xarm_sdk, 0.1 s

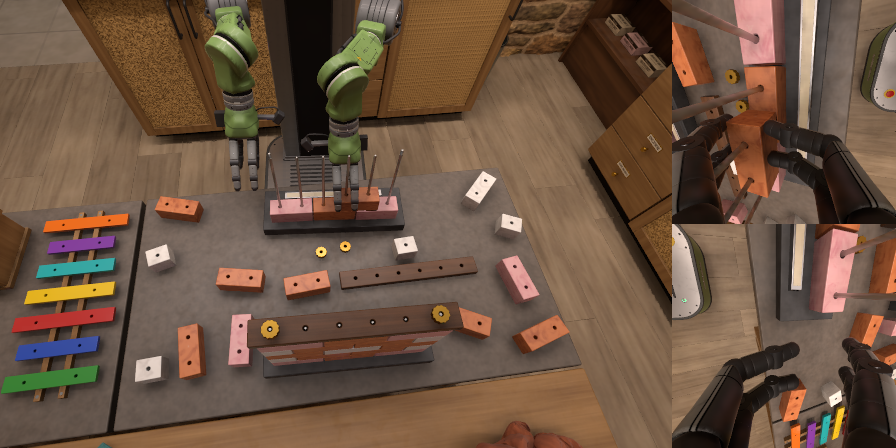R 471 -152 112, 32 -4 -95, 95 5 32, 49, tips 19 9 136, 18 73 147, -18 74 146, -18 9 133. L 526 73 91, 30 4 -95, -95 4 -30, 34, tips 18 -14 132, 18 -64 147, -18 -62 147, -18 -10 132. Base. Camera 995 10 782, -48 5 -88, 5 100 2
right.set_servo_cartesian([471.4, -152.1, 111.6, 161.3, 3.2, 92.2])
right.set_gripper_position(328)
right.move_thumb(18.7, 8.8, 136.4)
right.move_index(18.4, 73.5, 147.0)
right.move_middle(-18.4, 73.7, 146.5)
right.move_ring(-18.4, 8.5, 132.7)
left.set_servo_cartesian([526.0, 72.8, 90.9, -162.5, 3.1, -91.4])
left.set_gripper_position(232)
left.move_thumb(18.5, -13.5, 132.4)
left.move_index(18.4, -63.9, 146.8)
left.move_middle(-18.4, -61.9, 147.3)
left.move_ring(-18.4, -9.9, 131.6)
base.move(0.0, 0.0, 0.0)

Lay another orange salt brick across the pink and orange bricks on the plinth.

right.set_servo_cartesian([471.5, -152.2, 111.5, 161.3, 3.3, 92.2])
right.set_gripper_position(327)
right.move_thumb(18.7, 8.0, 137.3)
right.move_index(18.4, 73.3, 147.3)
right.move_middle(-18.4, 73.8, 146.4)
right.move_ring(-18.4, 8.4, 132.7)
left.set_servo_cartesian([525.1, 72.5, 89.9, -162.2, 3.1, -91.4])
left.set_gripper_position(130)
left.move_thumb(17.9, -24.5, 122.3)
left.move_index(18.4, -48.0, 149.6)
left.move_middle(-18.4, -47.9, 149.2)
left.move_ring(-18.4, -16.6, 126.8)
base.move(-0.1, 0.1, 0.0)
